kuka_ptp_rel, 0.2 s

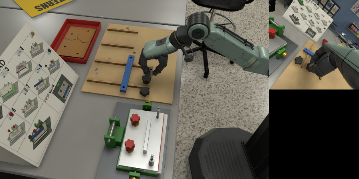R joints 11 1 118 -2 -77 2, 575 -85 1002, 7 -2 -100, 97 -23 7, 7, tips 19 42 148, 31 68 150, 7 68 149, -13 51 67. Torso joints 784. Base. Camera 669 587 1705, -2 -64 -77, -100 4 0

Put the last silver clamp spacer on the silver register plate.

PTP_REL {A1 -6.89, A2 -0.22, A3 3.08, A4 -4.60, A5 -3.22, A6 6.38}
GRIP(0.0)
SET_thumb({thumb_x 0.0, thumb_y 2.2, thumb_z -1.0})
SET_index({index_x 0.2, index_y -1.2, index_z -1.0})
SET_middle({middle_x 0.1, middle_y -1.8, middle_z -0.1})
